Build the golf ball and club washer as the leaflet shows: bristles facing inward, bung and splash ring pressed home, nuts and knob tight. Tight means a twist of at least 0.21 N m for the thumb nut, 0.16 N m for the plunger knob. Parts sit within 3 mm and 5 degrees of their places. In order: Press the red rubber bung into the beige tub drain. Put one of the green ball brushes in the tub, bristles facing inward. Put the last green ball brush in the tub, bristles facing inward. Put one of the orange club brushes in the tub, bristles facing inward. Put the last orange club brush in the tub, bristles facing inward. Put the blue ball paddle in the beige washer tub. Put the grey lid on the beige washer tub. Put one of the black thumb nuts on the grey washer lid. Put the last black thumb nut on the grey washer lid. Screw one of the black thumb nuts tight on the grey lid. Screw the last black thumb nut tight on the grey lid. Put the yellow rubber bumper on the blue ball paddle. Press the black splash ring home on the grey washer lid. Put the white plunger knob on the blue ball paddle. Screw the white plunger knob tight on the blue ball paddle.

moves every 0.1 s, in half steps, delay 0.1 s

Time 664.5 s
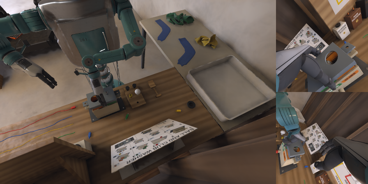C559 R398621335518598489583479449035t515522624i524571625m506572625e301592375 L444671344502600499460502592096t515513623i521395624m504397625e498623401

hold
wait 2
L500502500
L500506500503500501500
L500508500
L499508498
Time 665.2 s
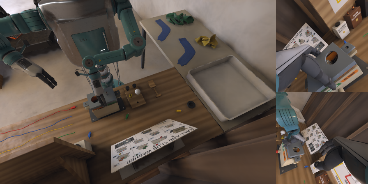C559 R398621335518598489583479449035t515522624i524571625m506572625e301592375 L444672344502600501460500592096t515513623i521395624m504397625e498624402

L500510500
L500510500
L500510500
L500510500
L500510500e500498500
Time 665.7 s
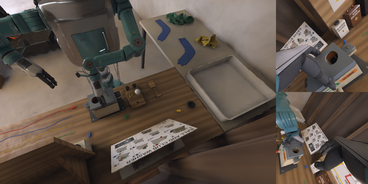C559 R398621335518598489583479449035t515522624i524571625m506572625e301592375 L444675344502600501460500592096t515513623i521395624m504397625e498625402

L500510500
L500510500
L500510500
L500508500
hold
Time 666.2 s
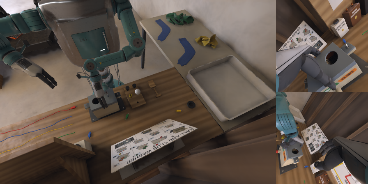C559 R398621335518598489583479449035t515522624i524571625m506572625e301591375 L444677344502600500460501592096t515513623i521395624m504397625e498626402

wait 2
Lt500496501i500503501m500502501
L500500500t500499500i500501500m500500501
Lt500501499i500499499m500499500
L500498500t500502499i500498499m500498500
L500496500t500503499i500497499m500498500
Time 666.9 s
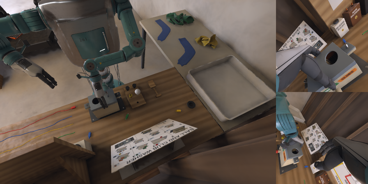C559 R398621335518598489583479449035t515522624i524571625m506572625e301591375 L444678344502600500460501592096t515514622i521394623m504395625e498626402

L500490500t500504498i500497498m500497499
L499474498t500508496i500492495m500490494
L499452498t500506496i500493496
L499430498
L500420500e504458487
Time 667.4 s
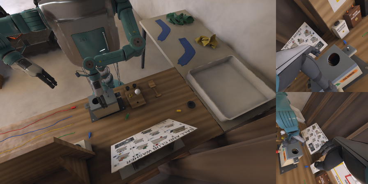C559 R398621335519598489583479449035t515522624i524571625m506572625e301591375 L444670344502600500460500592096t515522618i521386619m504386620e498622401

L500428500e502460487
L500446500e503470492
L500472500
hold
hold
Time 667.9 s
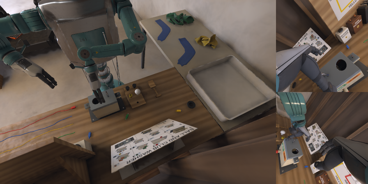C559 R398621335519598489583479449035t515522624i524571625m506572625e301592375 L444656344502600500460500592096t515522617i521385619m504384620e499615399

hold
L500500500 B502496500
B509486501
B518473501
B522466501
